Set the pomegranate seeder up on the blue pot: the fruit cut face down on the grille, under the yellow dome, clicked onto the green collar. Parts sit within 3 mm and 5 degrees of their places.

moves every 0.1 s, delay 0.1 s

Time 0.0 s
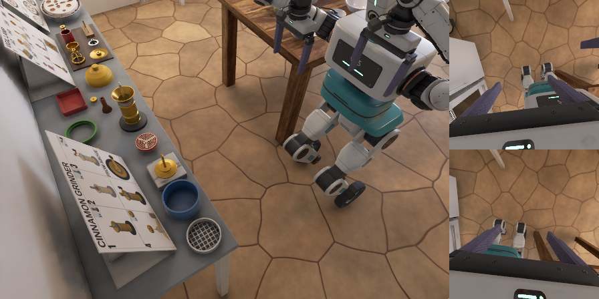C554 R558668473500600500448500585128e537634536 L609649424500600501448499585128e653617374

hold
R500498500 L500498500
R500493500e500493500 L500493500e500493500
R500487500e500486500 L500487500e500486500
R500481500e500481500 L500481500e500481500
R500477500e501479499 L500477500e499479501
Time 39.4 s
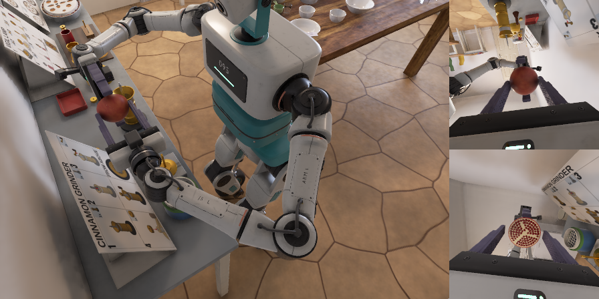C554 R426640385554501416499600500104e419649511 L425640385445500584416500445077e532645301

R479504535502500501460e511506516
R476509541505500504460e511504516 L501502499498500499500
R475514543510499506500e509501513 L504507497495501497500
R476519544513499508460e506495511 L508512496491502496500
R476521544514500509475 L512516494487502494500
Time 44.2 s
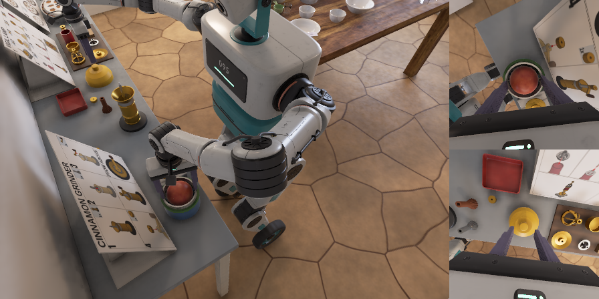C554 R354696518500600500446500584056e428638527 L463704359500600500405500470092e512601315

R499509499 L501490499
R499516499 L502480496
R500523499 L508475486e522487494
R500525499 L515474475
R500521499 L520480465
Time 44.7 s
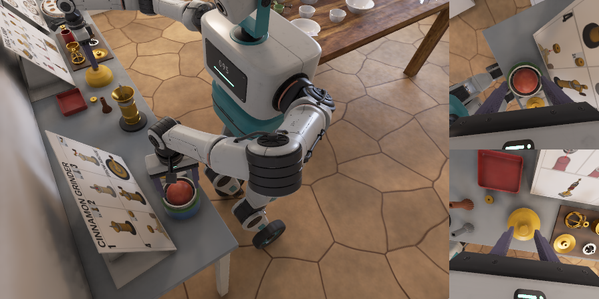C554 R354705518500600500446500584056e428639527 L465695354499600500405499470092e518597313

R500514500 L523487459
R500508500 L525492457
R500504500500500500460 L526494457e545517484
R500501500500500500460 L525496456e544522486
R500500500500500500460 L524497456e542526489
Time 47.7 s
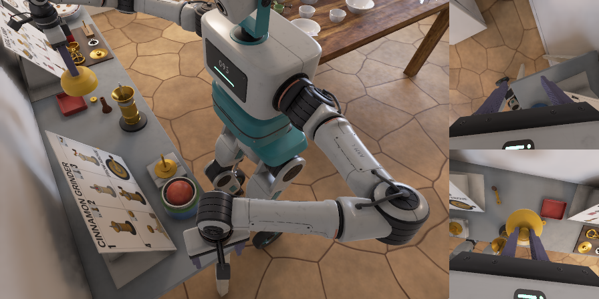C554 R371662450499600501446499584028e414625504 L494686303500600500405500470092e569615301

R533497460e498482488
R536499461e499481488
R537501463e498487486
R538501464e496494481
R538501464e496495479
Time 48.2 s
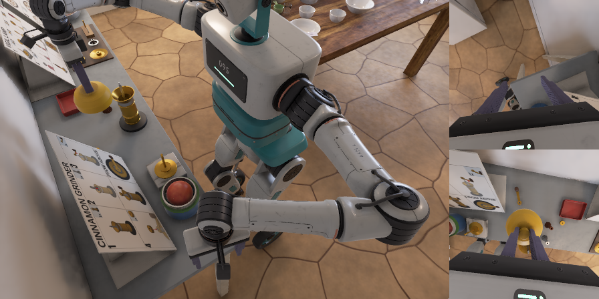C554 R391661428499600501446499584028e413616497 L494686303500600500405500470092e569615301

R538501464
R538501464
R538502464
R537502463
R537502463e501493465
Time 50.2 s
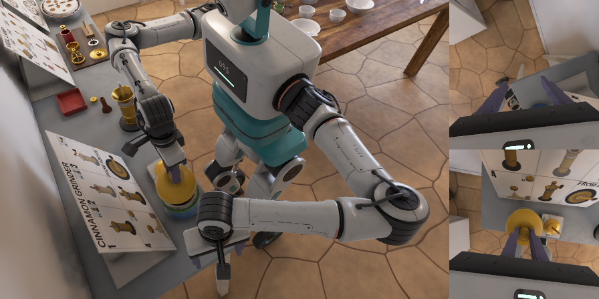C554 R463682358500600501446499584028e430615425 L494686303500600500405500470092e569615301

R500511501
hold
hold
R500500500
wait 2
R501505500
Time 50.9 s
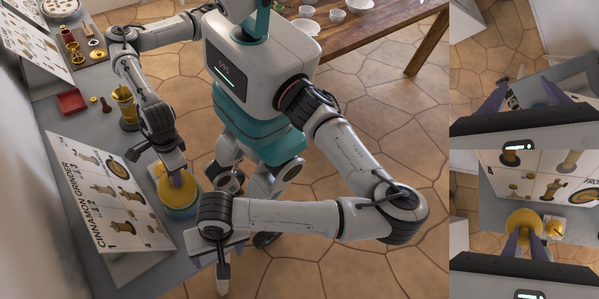C554 R463686358500600500446500584028e429618425 L494686303500600500405500470092e569615301

R503510501
R503513501
R501512500
R500511500
R500509500
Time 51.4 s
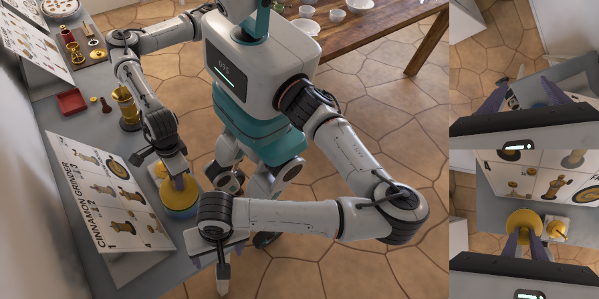C554 R463691358500600500446500584028e429620425 L494686303500600500405500470092e569615301

R500505500
R500503500
R500500500
R500497501
R500496501 L500500500
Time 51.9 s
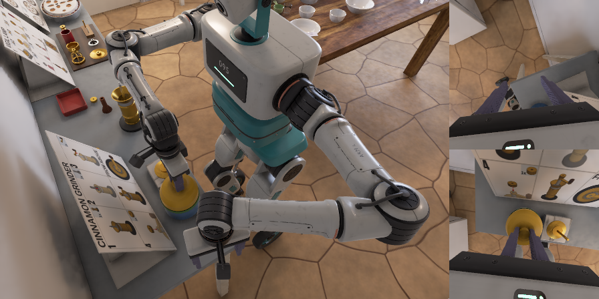C554 R463692358500600500446500584028e428622425 L494686303500600500405500470092e569615301

hold
hold
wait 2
R500501500
R500502500
hold
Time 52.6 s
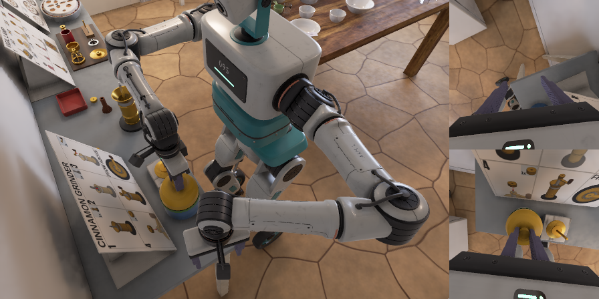C554 R463692358500600500446500584028e428621425 L494686303500600500405500470092e569615301

R500500500500500500533
hold
hold
hold
hold
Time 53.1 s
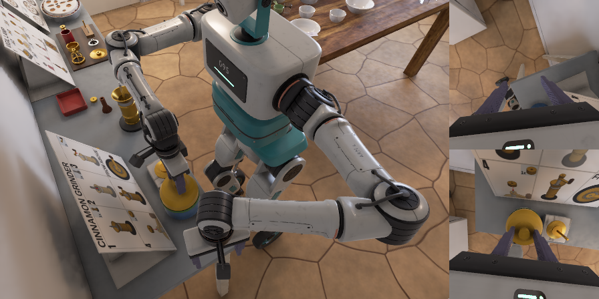C554 R463692358500600500446500584061e428622425 L494686303500600500405500470092e569615301

hold
R500499500
R500490500
R500480502
R501471509e498482506
R503465516e495478512
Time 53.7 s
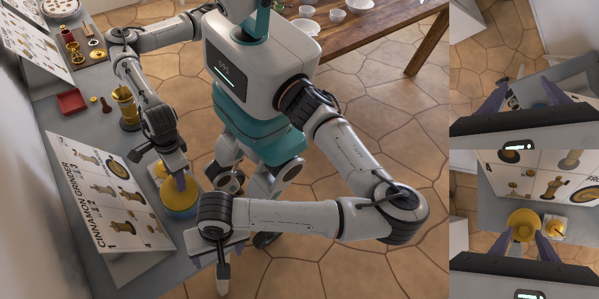C554 R463686359500600500446500584061e428619425 L494686303500600500405500470092e569615301

R505464526e492478517
R507467533
R506473534
R505479531
R504485524
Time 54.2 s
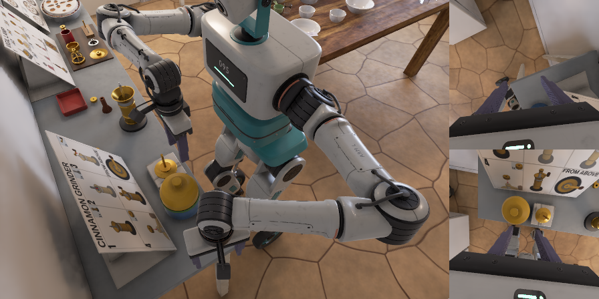C554 R466669374500600499446500584061e424609435 L494686303500600500405500470092e569615301

R503490516
R501495508
R500499502
hold
hold
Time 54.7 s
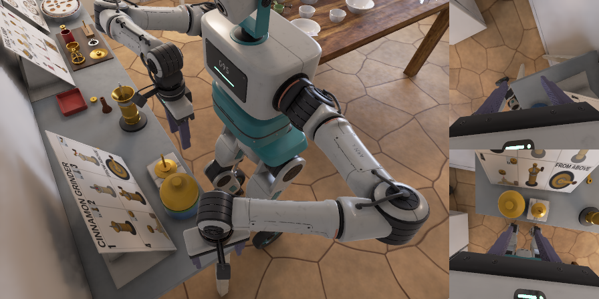C554 R467665380500600500446500584061e422606440 L494686303500600500405500470092e569615301

hold
hold
hold
hold
hold
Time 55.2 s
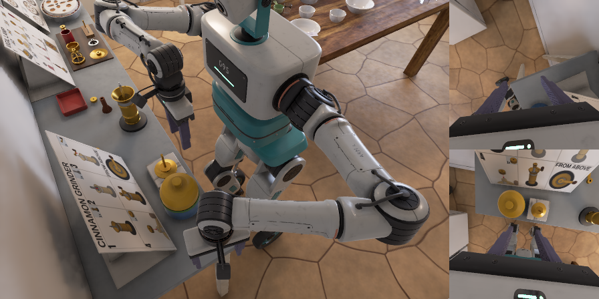C554 R467665380500600500446500584061e422606440 L494686303500600500405500470092e569615301

hold
hold
hold
hold
hold
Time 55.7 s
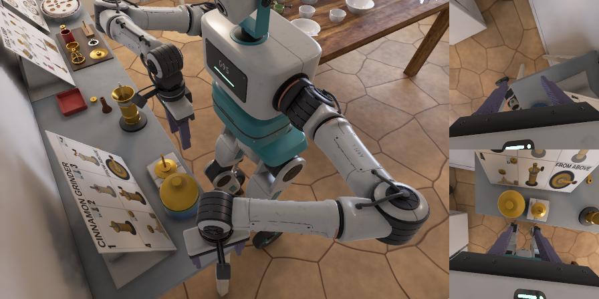C554 R467665380500600500446500584061e422606440 L494686303500600500405500470092e569615301

done
